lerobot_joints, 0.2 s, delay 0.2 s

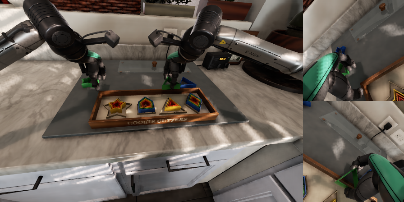R joints 103 56 -75 118 -114 86 -116, 518 -143 85, 0 0 -100, 100 -6 0, 46, tips 15 17 124, 25 78 125, 5 78 125, -10 42 57, -22 41 52. L joints 90 39 -61 110 55 -95 55, 543 124 80, 1 1 -100, -100 6 -1, 52, tips 15 -14 124, 24 -80 125, 6 -80 125, -10 -40 66, -21 -39 59. Torso joints 178. Base. Head -11 31. Camera 164 10 317, 72 -17 -67, -18 -98 6
{"right_j1.pos": 103.4, "right_j2.pos": 56.2, "right_j3.pos": -75.5, "right_j4.pos": 118.0, "right_j5.pos": -114.3, "right_j6.pos": 86.5, "right_j7.pos": -116.2, "right_grip.pos": 48, "right_thumb_x.pos": 14.9, "right_thumb_y.pos": 16.7, "right_thumb_z.pos": 124.4, "right_index_x.pos": 24.9, "right_index_y.pos": 77.6, "right_index_z.pos": 125.3, "right_middle_x.pos": 5.5, "right_middle_y.pos": 77.5, "right_middle_z.pos": 125.0, "right_ring_x.pos": -10.0, "right_ring_y.pos": 41.6, "right_ring_z.pos": 56.7, "right_little_x.pos": -21.6, "right_little_y.pos": 40.9, "right_little_z.pos": 51.8, "left_j1.pos": 90.2, "left_j2.pos": 39.2, "left_j3.pos": -60.9, "left_j4.pos": 109.6, "left_j5.pos": 54.6, "left_j6.pos": -95.4, "left_j7.pos": 55.1, "left_grip.pos": 54, "left_thumb_x.pos": 15.0, "left_thumb_y.pos": -13.5, "left_thumb_z.pos": 124.4, "left_index_x.pos": 24.0, "left_index_y.pos": -79.8, "left_index_z.pos": 125.2, "left_middle_x.pos": 6.4, "left_middle_y.pos": -80.4, "left_middle_z.pos": 124.8, "left_ring_x.pos": -10.2, "left_ring_y.pos": -40.1, "left_ring_z.pos": 65.9, "left_little_x.pos": -21.0, "left_little_y.pos": -38.8, "left_little_z.pos": 59.2, "t1.pos": 178.4, "forward.pos": 0.0, "left.pos": 0.0, "turn_left.pos": 0.0, "pan.pos": -10.6, "tilt.pos": 31.5}

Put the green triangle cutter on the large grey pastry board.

{"right_j1.pos": 102.9, "right_j2.pos": 51.0, "right_j3.pos": -77.1, "right_j4.pos": 105.2, "right_j5.pos": -116.2, "right_j6.pos": 81.6, "right_j7.pos": -122.7, "right_grip.pos": 32, "right_thumb_x.pos": 15.6, "right_thumb_y.pos": 31.1, "right_thumb_z.pos": 122.2, "right_index_x.pos": 22.9, "right_index_y.pos": 69.9, "right_index_z.pos": 124.5, "right_middle_x.pos": 6.1, "right_middle_y.pos": 69.8, "right_middle_z.pos": 123.1, "right_ring_x.pos": -10.2, "right_ring_y.pos": 42.7, "right_ring_z.pos": 55.6, "right_little_x.pos": -21.7, "right_little_y.pos": 42.1, "right_little_z.pos": 50.7, "left_j1.pos": 91.4, "left_j2.pos": 34.7, "left_j3.pos": -63.3, "left_j4.pos": 121.2, "left_j5.pos": 55.4, "left_j6.pos": -104.1, "left_j7.pos": 69.6, "left_grip.pos": 48, "left_thumb_x.pos": 15.0, "left_thumb_y.pos": -16.4, "left_thumb_z.pos": 124.3, "left_index_x.pos": 23.5, "left_index_y.pos": -78.0, "left_index_z.pos": 125.2, "left_middle_x.pos": 6.4, "left_middle_y.pos": -78.8, "left_middle_z.pos": 124.8, "left_ring_x.pos": -10.3, "left_ring_y.pos": -40.2, "left_ring_z.pos": 66.2, "left_little_x.pos": -20.6, "left_little_y.pos": -38.8, "left_little_z.pos": 59.1, "t1.pos": 177.6, "forward.pos": 0.0, "left.pos": 0.0, "turn_left.pos": 0.0, "pan.pos": -10.5, "tilt.pos": 31.5}
